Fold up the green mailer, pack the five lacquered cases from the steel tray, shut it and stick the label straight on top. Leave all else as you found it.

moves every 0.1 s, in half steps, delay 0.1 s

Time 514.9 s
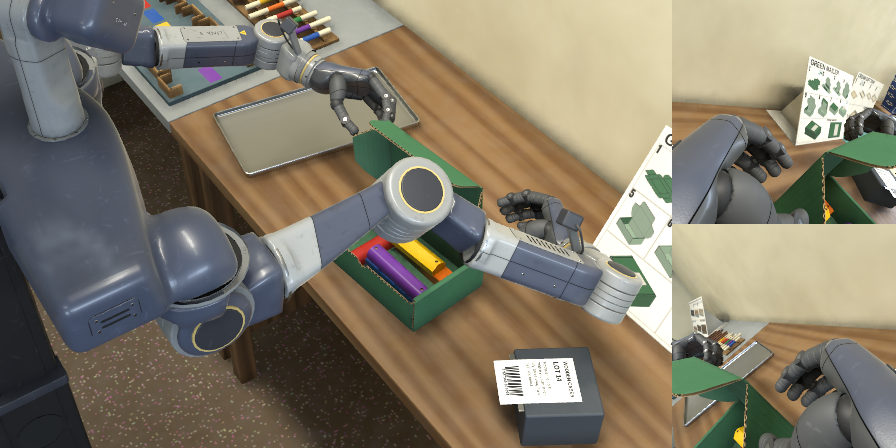C545 R558768523420537547548493588040t515519624i521574625m504574625r488575622l472577609e520720482 L511768581529537412404508472040t515480624i521425625m504426625r488425622l473423609e397739598

hold
Re498512501
Re496526505
Re492538508
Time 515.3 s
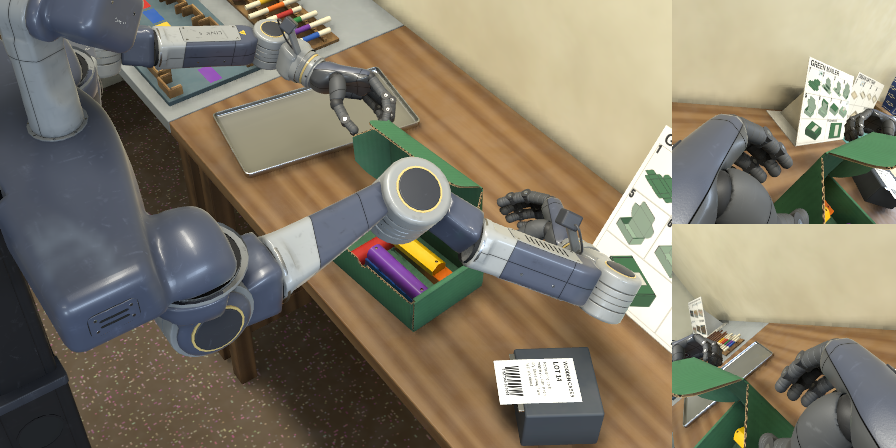C545 R558768523420537547548493587040t515519624i521574625m504574625r488575622l472577609e520721483 L511768581529537412404508472040t515480624i521425625m504426625r488425622l473423609e397739598

Re487544509
R497500497502500501500e486546504
R497500497e489546501
Re490544497 L499498496
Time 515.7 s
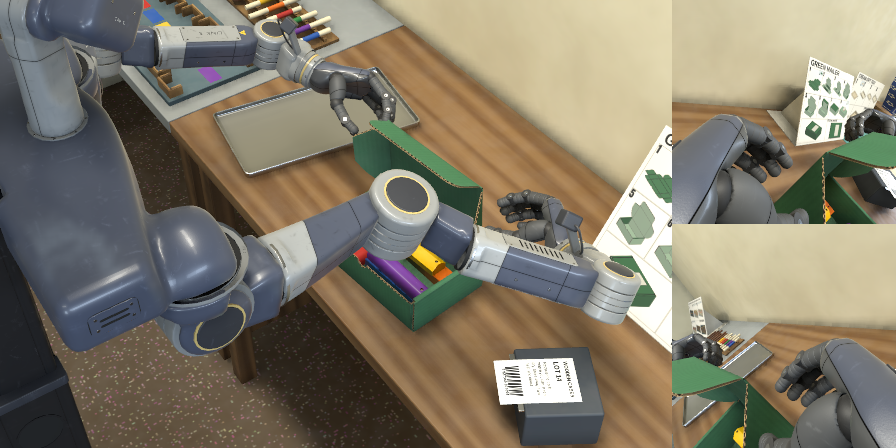C545 R558768523420537547548493587040t515519624i521574625m504574625r488575622l472577609e517729485 L511769581529537412404508472040t515480624i521425625m504426625r488425622l473423609e397739598

Re489544495
Re492544492
Re493544488
Re494540484
